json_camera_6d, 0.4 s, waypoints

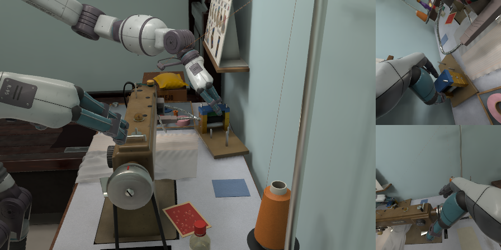R -181 1 589, 15 36 92, 98 7 -19, 119, tips 21 -14 152, 30 130 154, 6 130 155. L 89 -63 1207, 48 75 46, -26 -38 89, 36, tips 21 -19 153, 22 -96 155, 8 -55 89. Base. Camera 547, -2 -91 -41
{"right": {"position": [-0.181, 0.001, 0.589], "rotation": [0.131, -0.932, 0.337, 0.979, 0.069, -0.191], "gripper": 0.119, "thumb": [0.021, -0.014, 0.152], "index": [0.030, 0.130, 0.154], "middle": [0.006, 0.130, 0.155]}, "left": {"position": [0.089, -0.063, 1.207], "rotation": [-0.839, 0.544, -0.016, -0.261, -0.376, 0.889], "gripper": 0.036, "thumb": [0.021, -0.019, 0.153], "index": [0.022, -0.096, 0.155], "middle": [0.008, -0.055, 0.089]}, "base": [0.000, 0.000, 0.000]}

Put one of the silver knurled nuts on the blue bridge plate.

{"right": {"position": [-0.181, 0.001, 0.590], "rotation": [0.132, -0.932, 0.337, 0.979, 0.069, -0.190], "gripper": 0.119, "thumb": [0.021, -0.013, 0.152], "index": [0.030, 0.130, 0.154], "middle": [0.006, 0.130, 0.155]}, "left": {"position": [0.073, -0.080, 1.200], "rotation": [-0.819, 0.574, -0.001, -0.260, -0.368, 0.893], "gripper": 0.035, "thumb": [0.021, -0.019, 0.153], "index": [0.021, -0.096, 0.155], "middle": [0.009, -0.054, 0.092]}, "base": [0.000, 0.000, 0.000]}
